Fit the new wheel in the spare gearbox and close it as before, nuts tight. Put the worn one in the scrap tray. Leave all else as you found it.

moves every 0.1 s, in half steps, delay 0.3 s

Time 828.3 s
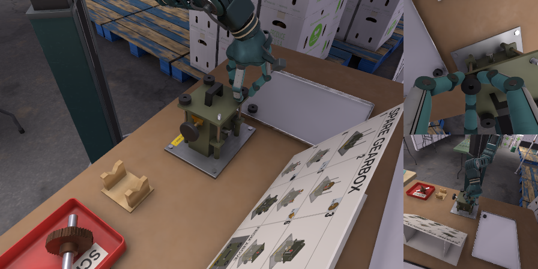C545 R526601391500600500400500505024t500481652i517510652m482511652e466549443

R500498504498562500500
R500498504500538500500
R502498502500514500500
hold
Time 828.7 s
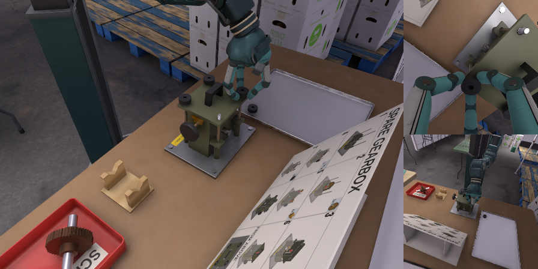C545 R525601391500600500414500551023t500481652i517510652m482511652e465551447

hold
Rt500519491i476486485m524486485
Rt500507497i491495496m509495496
Rt500499500i501500500m499500500
Rt500499500
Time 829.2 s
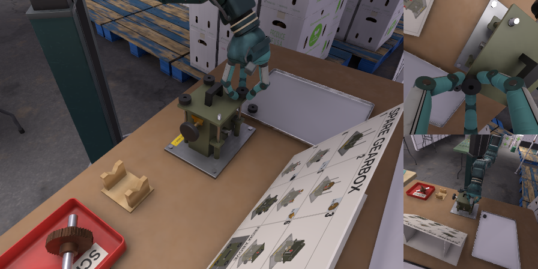C545 R526601391500600500417500556027t500479652i519511653m480511652e465551448

Rt500499500i501501500m499501500
Rt500498499i501500499m498501499
Rt500494500i504502500m495503500
R498500500t500491500i508504499m493504500
hold
Ri504502500
R500500500500498500500
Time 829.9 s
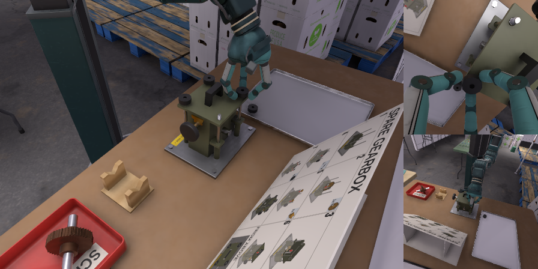C545 R526601391500600500417500556038t500473652i523513652m476514652e465551448

R500500500500488500500
R498500500500472500500
R498500502500448500500
R500500502500428500500
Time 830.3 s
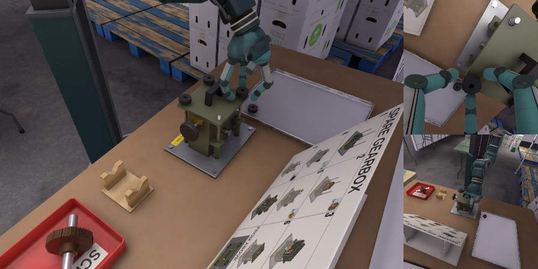C545 R526601391500600500415500553046t500469652i527516652m473516652e465551448

R500500498500422500500
R500500498500420500500
R500500500500422500500
R500500498500424500500
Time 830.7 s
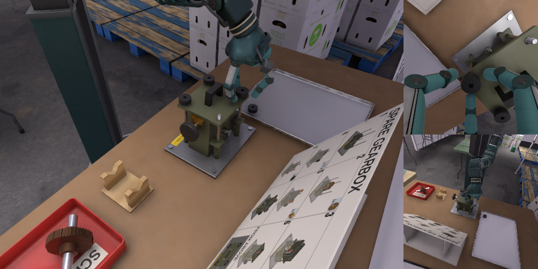C545 R525601391500600500400500507046t500469652i527516652m473516652e466549443

R500498498500428500500
R500498500502438500500
R500500500502464500500
R500500500500488500500
